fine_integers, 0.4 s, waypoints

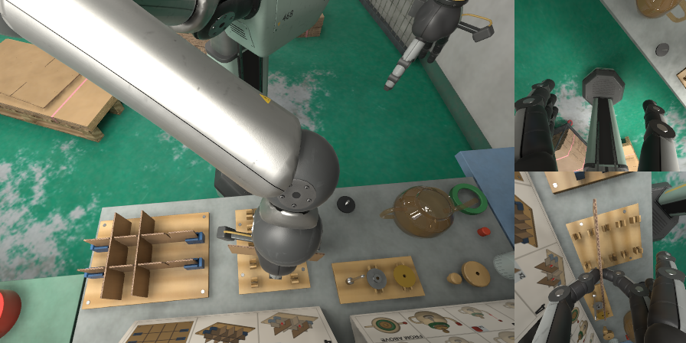R 465 -431 167, -7 9 -99, -64 76 11, 0, tips 0 -7 144, 23 86 142, 0 8 146, -23 78 145. L 405 67 270, 0 0 -100, 0 -100 0, 126, tips 0 76 145, 23 -74 147, 0 -74 147, -23 -74 147. Base. Camera 520 -529 673, -35 34 -87, 70 71 -1
46518,-43141,16699,10586,-29133,-1638,0,0,-716,14423,2303,8614,14178,0,770,14564,-2303,7807,14518,40510,6717,26976,-31399,-4,41,12610,0,7574,14486,2303,-7407,14654,0,-7407,14654,-2303,-7407,14654,0,0,0

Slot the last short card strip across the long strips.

44833,-44707,19505,7572,-30167,-1721,22,0,664,13722,2303,8668,14148,0,-1381,13362,-2303,7770,14535,40499,6710,26981,-31407,-7,21,12610,0,7575,14486,2303,-7408,14653,0,-7408,14653,-2303,-7408,14653,-4,-75,-2
